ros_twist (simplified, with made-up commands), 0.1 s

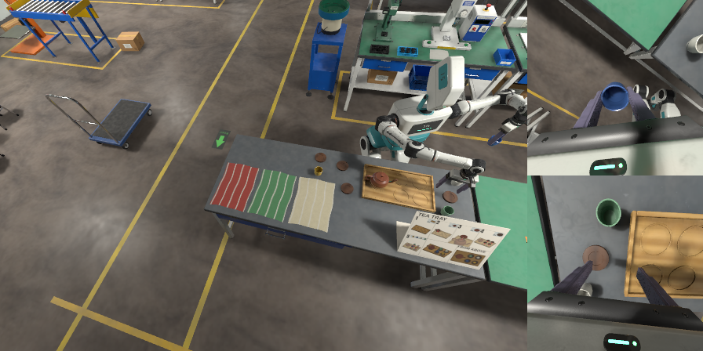R 541 -1 901, -2 0 -100, -53 -85 1, 105. L 314 401 978, 0 0 -100, 30 -95 0, 56. Base. Camera 1031 -1141 2284, -52 2 -85, 18 98 -8

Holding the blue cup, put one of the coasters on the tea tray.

right_twist: {linear: {x: 0.053, y: 0.114, z: -0.066}, angular: {x: 0.00, y: 0.00, z: 0.00}}
right_gripper: {position: 0.105}
left_twist: {linear: {x: 0.000, y: 0.000, z: 0.000}, angular: {x: 0.00, y: 0.00, z: 0.00}}
left_gripper: {position: 0.040}
cmd_vel: {linear: {x: 0.000, y: 0.000}, angular: {z: 0.00}}
